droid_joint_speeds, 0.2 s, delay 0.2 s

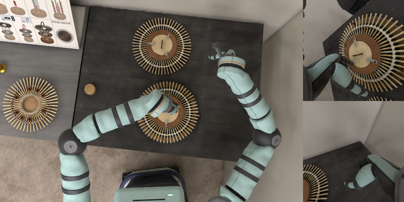R joints 95 65 -39 81 104 -123 154, 711 -304 130, 32 44 -84, 32 -88 -35, 19, tips 13 18 105, 13 61 105, 5 36 62. L joints 128 31 -82 81 -91 75 78, 572 -115 78, 61 -11 -79, 70 55 47, 54, tips 13 7 104, 13 -83 106, 5 -36 63. Torso joints 74. Base. Camera 430 -30 1137, 13 -1 -99, -11 -99 0

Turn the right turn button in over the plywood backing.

[0.00, 0.00, 0.00, 0.00, 0.00, 0.00, 0.00, 0.76, 0.000, 0.000, 0.000, 0.000, 0.000, 0.000, 0.000, 0.000, 0.000, 0.09, -0.05, 0.03, -0.24, 0.08, 0.15, -0.21, 0.31, 0.000, 0.000, 0.000, 0.003, -0.002, 0.002, 0.000, 0.000, 0.000, 0.000, 0.000, 0.000, 0.00]
